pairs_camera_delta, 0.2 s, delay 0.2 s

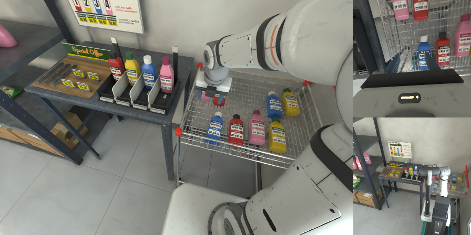R 130 -75 623, 7 42 90, 95 25 -19, 67. Base. Camera 1413, 0 -61 -79

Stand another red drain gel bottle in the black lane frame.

position x=+85 y=+37 z=+2 rotation rx=-24.6 ry=-7.3 rz=+2.6
